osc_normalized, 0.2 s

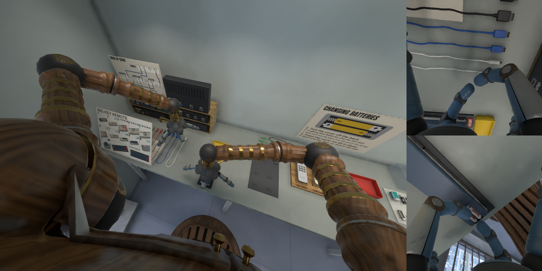R 397 108 54, 0 -1 -100, -100 0 0, 21, tips 0 -21 163, 146 0 157, 0 20 163, -146 0 157. L 594 382 78, -1 0 -100, 64 77 -1, 7, tips 0 13 163, 146 0 158, 0 -13 163, -146 0 158. Base. Head 20 52. Camera 108 29 838, 58 21 -79, 34 -94 0

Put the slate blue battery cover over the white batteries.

[0.001, 0.005, 0.011, 0.000, 0.000, 0.000, 0.56, 0.000, -0.052, 0.000, 0.000, 0.000, 0.000, 0.000, 0.053, -0.001, 0.000, 0.000, 0.000, 0.000, 0.000, 0.000, 0.000, 0.000, 0.000, 0.93, 0.000, 0.000, 0.000, 0.000, 0.000, 0.000, 0.000, 0.000, 0.000, 0.000, 0.000, 0.000, 0.000, 0.000, 0.000, 0.000, 0.000]
